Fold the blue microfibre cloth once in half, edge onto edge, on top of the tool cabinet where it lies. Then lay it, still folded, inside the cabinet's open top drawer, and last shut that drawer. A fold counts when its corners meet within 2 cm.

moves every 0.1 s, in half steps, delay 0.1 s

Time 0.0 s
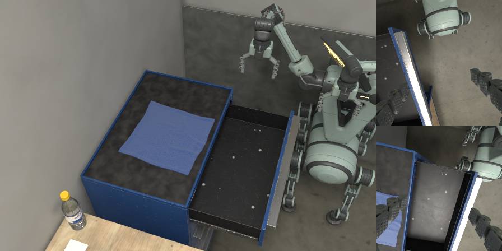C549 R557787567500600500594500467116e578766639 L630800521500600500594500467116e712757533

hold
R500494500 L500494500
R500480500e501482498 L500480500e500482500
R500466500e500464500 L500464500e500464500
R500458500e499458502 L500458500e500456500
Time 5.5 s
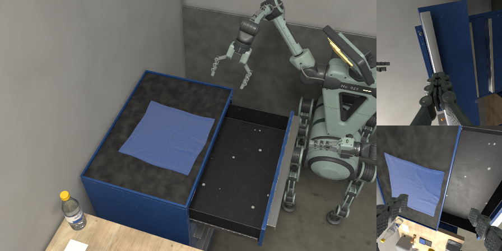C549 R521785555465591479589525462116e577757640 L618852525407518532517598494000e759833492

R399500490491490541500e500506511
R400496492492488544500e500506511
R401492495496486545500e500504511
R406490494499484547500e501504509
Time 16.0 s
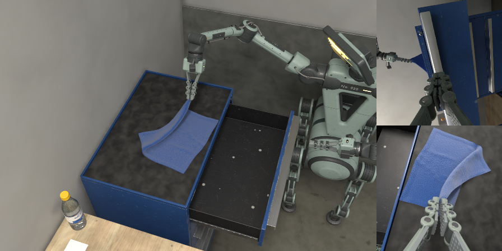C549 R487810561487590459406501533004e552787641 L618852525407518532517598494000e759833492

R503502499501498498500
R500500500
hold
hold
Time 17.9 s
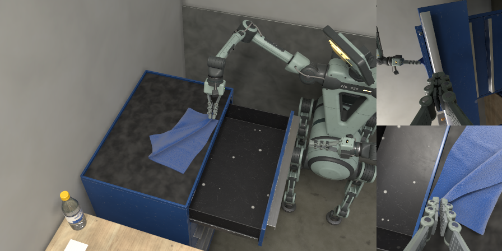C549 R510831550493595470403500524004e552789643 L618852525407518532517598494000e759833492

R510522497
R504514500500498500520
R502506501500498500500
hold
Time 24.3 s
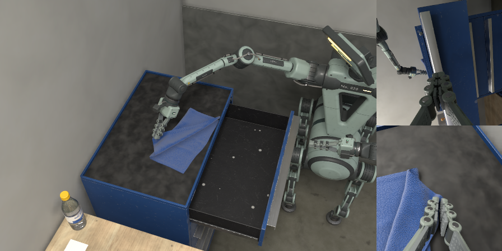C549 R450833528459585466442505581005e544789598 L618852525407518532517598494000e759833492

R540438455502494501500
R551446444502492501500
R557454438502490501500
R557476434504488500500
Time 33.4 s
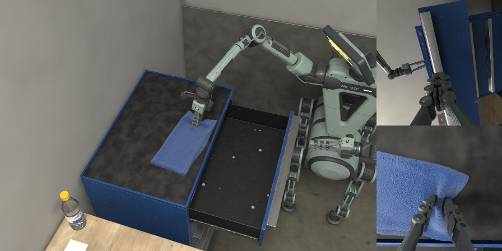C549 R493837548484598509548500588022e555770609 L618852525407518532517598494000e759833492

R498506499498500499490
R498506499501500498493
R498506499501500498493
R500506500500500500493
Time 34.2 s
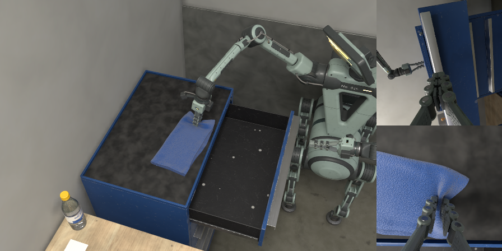C549 R493837548485598508548500588010e555770609 L618852525407517532517598494000e759833492

R497492501490500488495
R496474500487500482495
R493454495492500482500
R494436493497500486500
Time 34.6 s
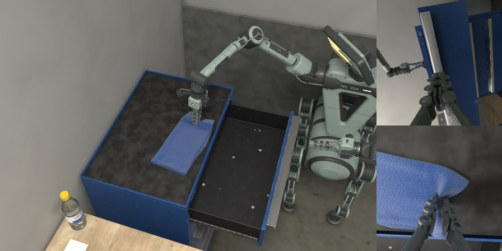C549 R492833548495600501548502588009e553772610 L618852525407518532517598494000e759833492

R493424489
R492414486499500502500
R491410479496500511500
R486408474490500520500
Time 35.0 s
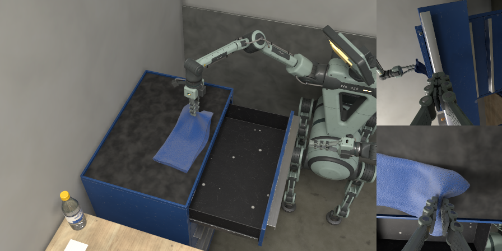C549 R490815545498600499548502588009e554771601 L618852525407518532517598494000e759833492

R484408468486500525500
R484406464485500529500
R484406462484500530500
R488404459482500530500e521480495
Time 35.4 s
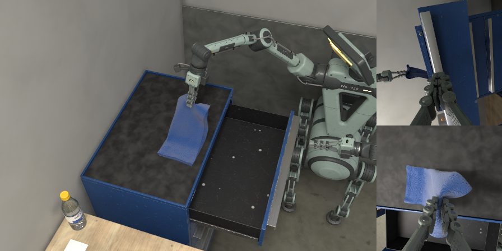C549 R487795538479597490546519587009e560765596 L618852525407518532517598494000e759833492

R494404455481498529500e515486499
R499406452481498529500e515488501
R504410450481498529500e511490504
R508416450479498528500e510490508
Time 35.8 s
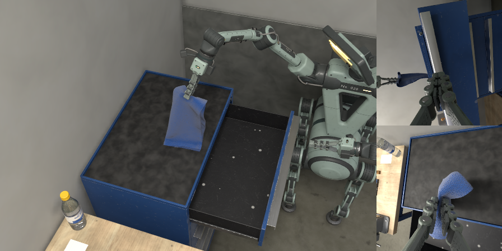C549 R486773528458588476538540583008e564762594 L618852525407518532517598494000e759833492

R507434458483498523500e507492509
R507456471488498515500
R504476484493498508500
R500490494
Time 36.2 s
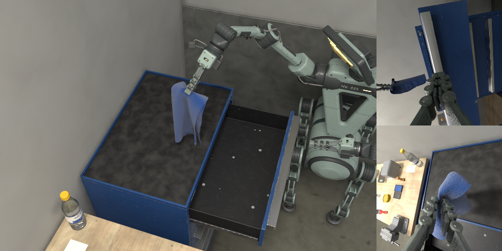C549 R488761520447578467530554578008e566760595 L618852525407518532517598494000e759833492

hold
R500502500
hold
R499500502497500501500
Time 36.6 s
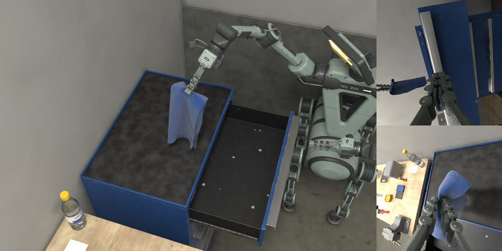C549 R488760519446577466530555578008e566759595 L618852525407518532517598494000e759833492

hold
R500500500
hold
hold
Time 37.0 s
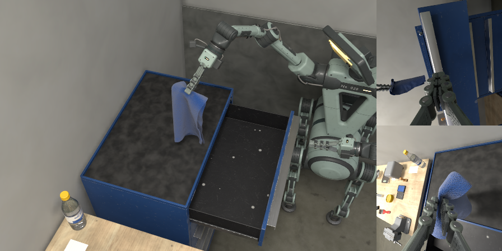C549 R488760519446577465529556578008e566759596 L618852525407518532517598494000e759833492

hold
hold
hold
hold
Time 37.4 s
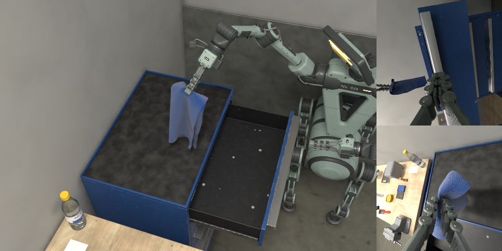C549 R488760519446577465529556578008e566759596 L618852525407518532517598494000e759833492

hold
hold
hold
hold
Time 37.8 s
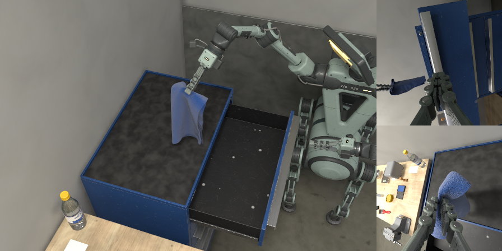C549 R488760519446577465529556578008e566759596 L618852525407518532517598494000e759833492

hold
hold
hold
hold
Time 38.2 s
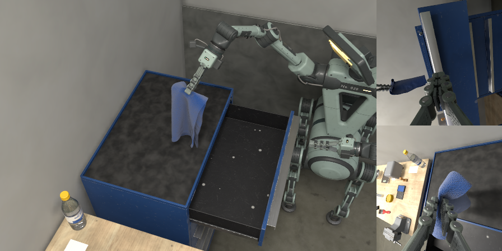C549 R488760519446577465529556578008e566759596 L618852525407518532517598494000e759833492

hold
hold
hold
hold
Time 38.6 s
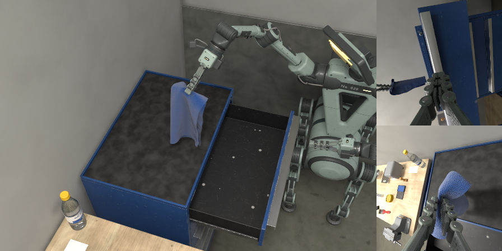C549 R488760519446577465529556578008e566759596 L618852525407518532517598494000e759833492

hold
hold
hold
hold
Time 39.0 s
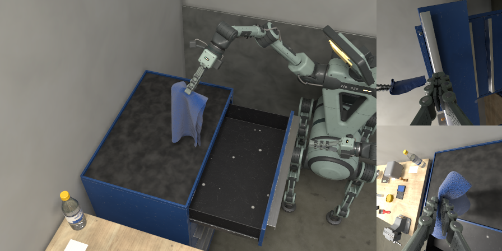C549 R488760519446577465529556578008e566759596 L618852525407518532517598494000e759833492

hold
hold
hold
hold
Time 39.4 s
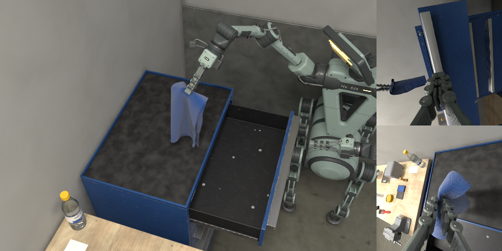C549 R488760519446577465529556578008e566759596 L618852525407518532517598494000e759833492

hold
hold
hold
hold
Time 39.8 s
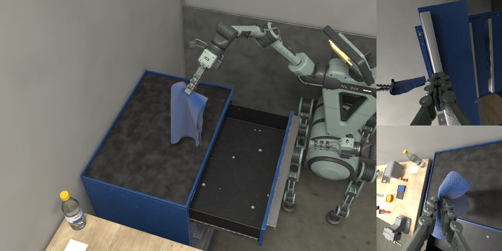C549 R488760519446577465529556578008e566759596 L618852525407518532517598494000e759833492

hold
hold
hold
hold
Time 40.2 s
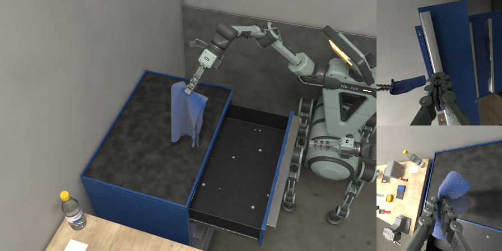C549 R488760519446577465529556578008e566759596 L618852525407518532517598494000e759833492

hold
hold
hold
hold
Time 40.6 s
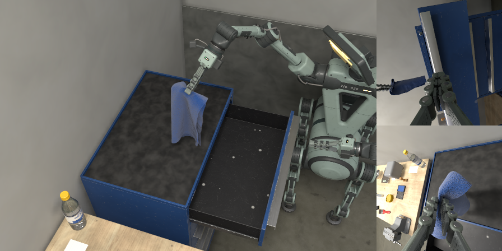C549 R488760519446577465529556578008e566759596 L618852525407518532517598494000e759833492

hold
hold
hold
hold
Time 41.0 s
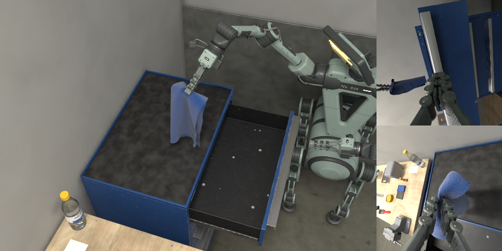C549 R488760519446577465529556578008e566759596 L618852525407518532517598494000e759833492

hold
hold
hold
hold
hold
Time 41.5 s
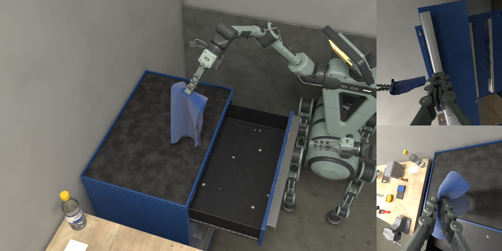C549 R488760519446577465529556578008e566759596 L618852525407518532517598494000e759833492

hold
R511500489499498502500
R524500475497496501500e495504507
R543500459493494502500e494504511
R558504443490492503500e491506512
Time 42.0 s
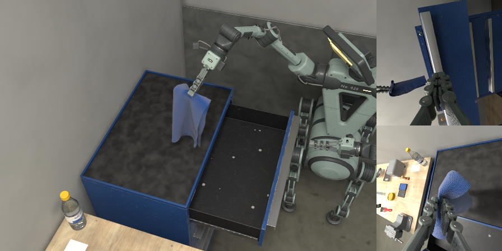C549 R491760516446576463527557577008e566760596 L618852525407518532517598494000e759833492

R566504433489490502500e495504507
R567504429489488500500e500498496
R570508428490488498500e494504487
R571512426491488496500e497504480
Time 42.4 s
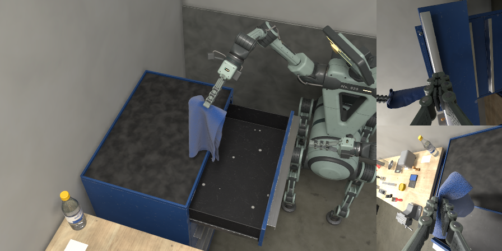C549 R506761501448572454521563575008e565760597 L618852525407518532517598494000e759833492

R565518424493488495500e502504471
R563522423493490495500e497512463
R555544429497492492500e492518465
R542566439499492491500e490516470
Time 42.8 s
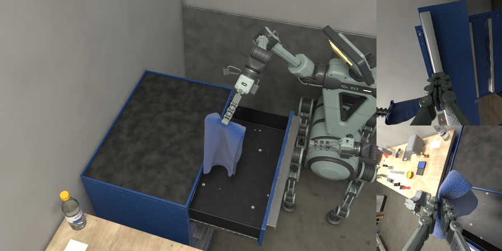C549 R521766484455571447518566573008e565762591 L618852525407518532517598494000e759833492

R532578448502494490500e490518475
R526586459506496489500e490520475
R521590467509496488500e488520474
R514592475511498489500e488522474
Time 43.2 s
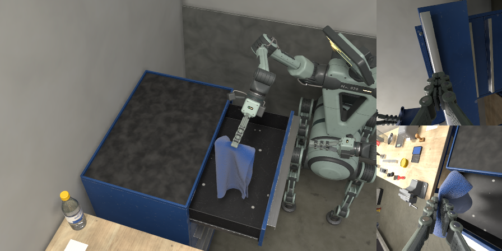C549 R528784473462577448520562576008e563766584 L618852525407518532517598494000e759833492

R508592490516500487500e489524472
R506590507523500485500e491524473
R505580521526498482500
R508574531529500481500
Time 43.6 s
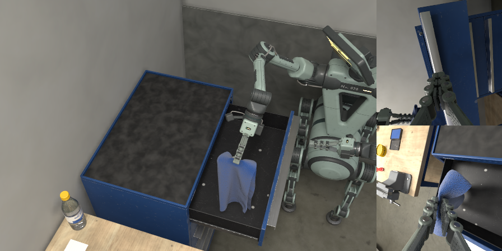C549 R530805471471587459526548584008e561771579 L618852525407518532517598494000e759833492

R512574541531500480500
R518576549530500482500
R520570559529500481500
R521564568526500482500e477520517
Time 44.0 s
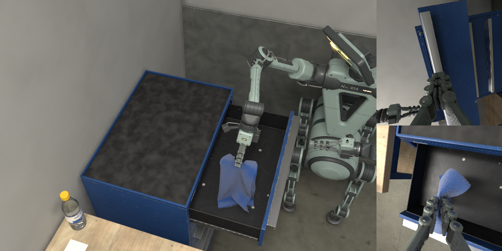C549 R533821481485597479531524592008e559775576 L618852525407518532517598494000e759833492

R524558573523500483500e473520531
R525554576521500484500e473516537
R525552576518500487500e474516546
R526552574512500492500e476514553
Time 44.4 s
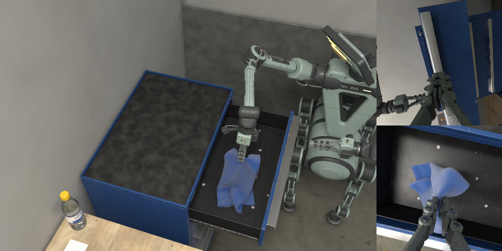C549 R538834497497600495533506594008e553779583 L618852525407518532517598494000e759833492

R526552574508500495500e477514562
R524552573e477518566
R524550571e476524568
R525546569e477532566
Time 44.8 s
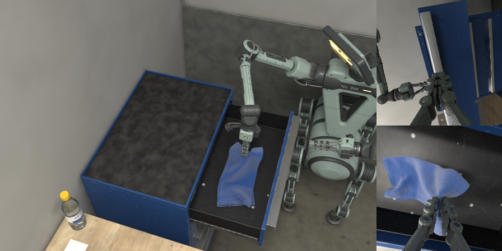C549 R544846514499600500533500595008e548783597 L618852525407518532517598494000e759833492

R524542567
R522544566
R520544559
R520544555
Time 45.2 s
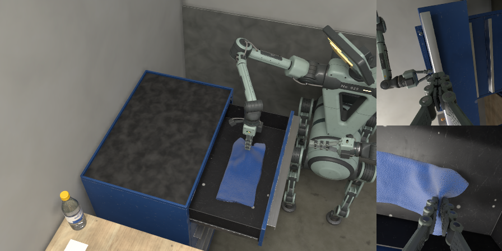C549 R549856529500600499533501595008e543791612 L618852525407518532517598494000e759833492

R516546549
R514550542
R513548533
R509544527
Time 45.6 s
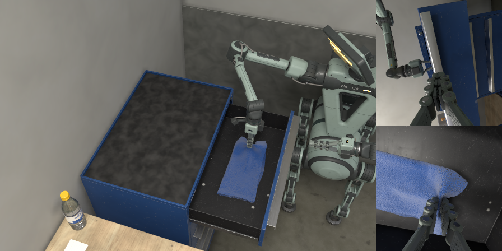C549 R553867539500600500533500594008e540802622 L618852525407518532517598494000e759833492

R507538522
R505532515
R503522508
R500514504501502498521
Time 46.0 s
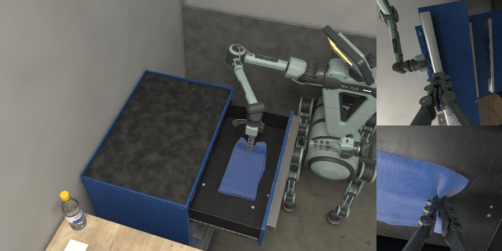C549 R554875543500600500533500594008e540811627 L618852525407518532517598494000e759833492

R499506502
R500502500500500500500
hold
hold
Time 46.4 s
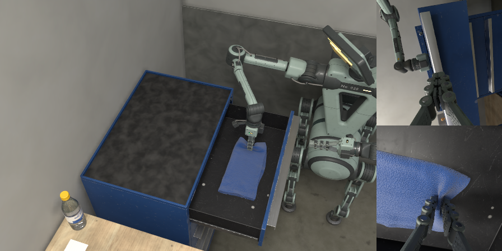C549 R554876543500600500533500594017e540812627 L618852525407518532517598494000e759833492

hold
hold
hold
R501500503500500500507
R502498507500500500525
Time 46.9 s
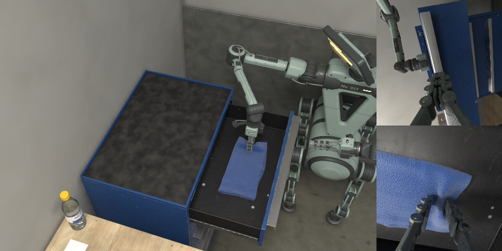C549 R554876543500600500533500594029e540812627 L618852525407518532517598494000e759833492

R504496512
R504492512500500500532
R503476510
R502458505500500500529
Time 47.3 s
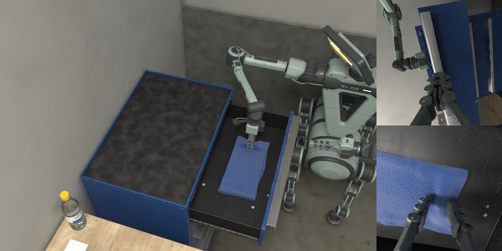C549 R555875546500600500533500594041e540816629 L618852525407518532517598494000e759833492

R501442503
R499430497502500501513e501468492
R496422488
R492418476502500501518
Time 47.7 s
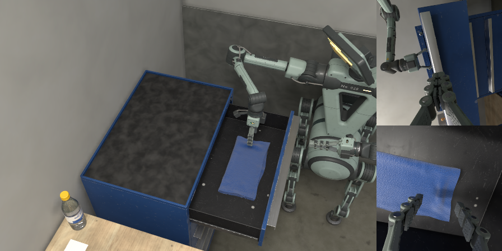C549 R555861546500600500533500594073e540813629 L618852525407518532517598494000e759833492

R486420463500500500500
R483428453500500500522
R481436448
R483442449498500499512
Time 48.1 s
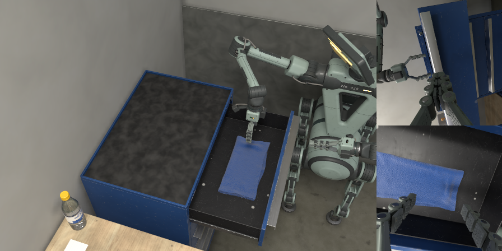C549 R552844537500600501533499594098e543795622 L618852525407518532517598494000e759833492

R487458461498500499500
R490476475
R496488488e502496488
hold
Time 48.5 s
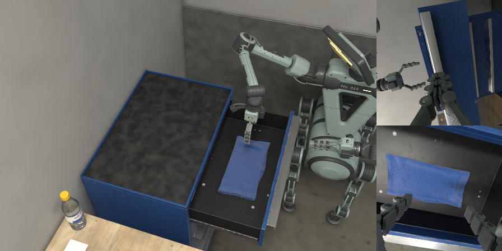C549 R549835529500600501533499594105e546784613 L618852525407518532517598494000e759833492

hold
hold
R487490501499500502500 L490504503
R469474503497500503500 L479506505
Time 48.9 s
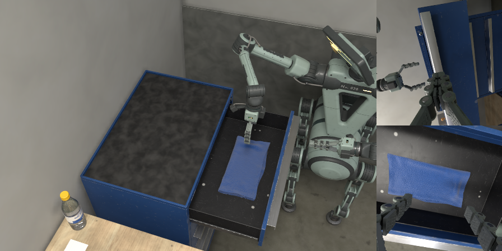C549 R549835529500600500533500594105e546785613 L618852525407518532517598494000e759833492

R448454506493500506500 L467508509
R433438509493500508500 L456510513
R424430510493500508500 L451508516
R419428510492500510500e506490502 L449504515
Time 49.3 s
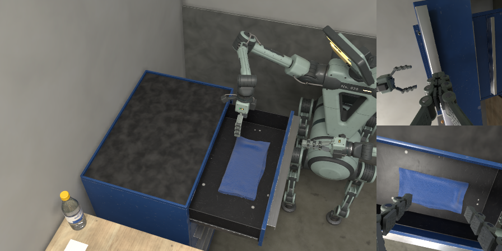C549 R536823531496600495533506594105e547784615 L610854527407517532516598494000e750831489

R421428511492500510500e505488498 L444502517500500500500
R426434508494500511500e509482493 L436500523
R442452506495500509500 L421500528
R462470505496500505500 L411500531
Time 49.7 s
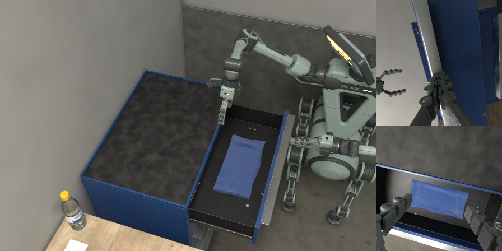C549 R520808533489599490532513594105e548781615 L596855531407517532516599494000e735826485

R482486502 L409500532e396486504
L410500530e405494509
L411500531e402492516
Re499498502 L410500530e406492522
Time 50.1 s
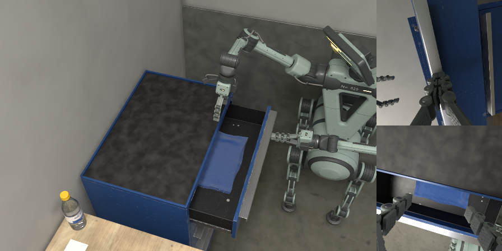C549 R517805533488599488532515594105e549780614 L576855539407517533516598494000e712822486

L410498530e408500527
L411500531e413504531
L411498531e416504537
R499500502 L411500531e418504542
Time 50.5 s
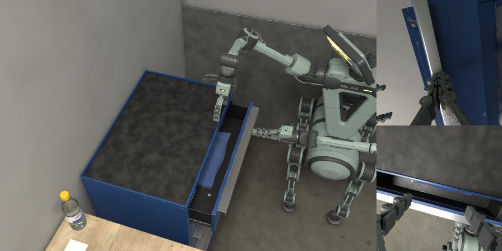C549 R517805533488599488532515594105e549779614 L556855545407517533517598494000e691822492

L419500527
L431500523
L448500519
L461500513
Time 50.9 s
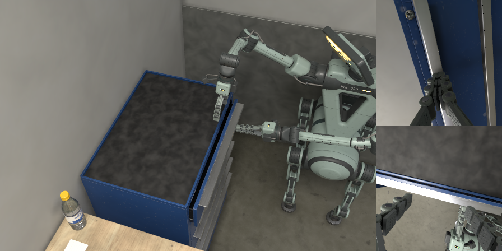C549 R517805533488599488532515594105e549780614 L539854551407517533517598494000e675823501

L473500509
L481500506
L488500504
hold
